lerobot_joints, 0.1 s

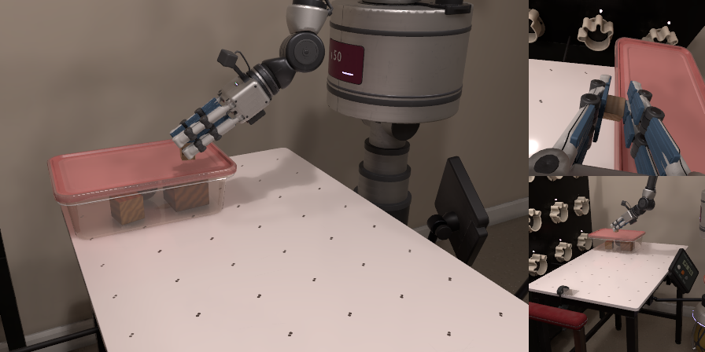R joints -32 69 96 50 -46 167, 633 209 943, 82 -14 -56, -17 -99 0, 24. Torso joints 215. Camera 911 1078 1261, -41 -82 -40, -90 44 0
{"j1.pos": -31.9, "j2.pos": 68.8, "j3.pos": 96.4, "j4.pos": 50.2, "j5.pos": -45.7, "j6.pos": 166.6, "grip.pos": 20, "t1.pos": 215.3}

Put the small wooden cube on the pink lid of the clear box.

{"j1.pos": -25.7, "j2.pos": 69.8, "j3.pos": 94.9, "j4.pos": 47.6, "j5.pos": -44.8, "j6.pos": 166.7, "grip.pos": 12, "t1.pos": 215.3}
